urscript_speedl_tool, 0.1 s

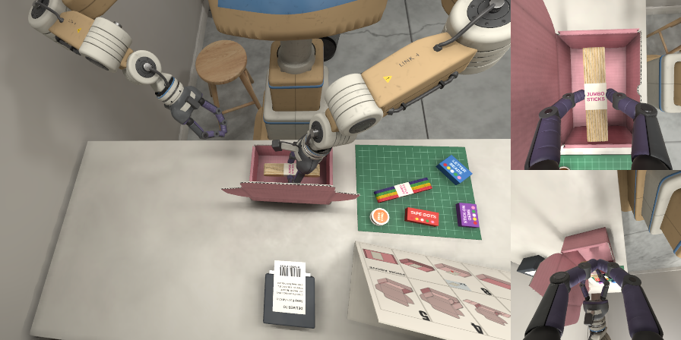R -181 603 332, 51 83 -23, 43 -1 90, 0, tips 0 -4 146, 0 7 147. L -3 669 242, -34 94 3, 7 0 100, 26, tips 0 22 145, 0 -21 146. Base. Camera 1573, -14 93 34, 99 15 0

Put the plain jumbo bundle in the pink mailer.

speedl(in_tool([0.000, 0.000, 0.000, 0.00, 0.00, 0.00]), a=5) # right
rq_move(255) # right
set_thumb([0.000, 0.000, 0.000]) # right
set_index([0.000, 0.000, 0.000]) # right
speedl(in_tool([-0.023, 0.003, 0.058, 0.00, 0.00, 0.00]), a=5) # left
rq_move(231) # left
set_thumb([0.000, 0.000, 0.000]) # left
set_index([0.000, 0.000, 0.000]) # left
set_base([0.000, 0.000, 0.00])
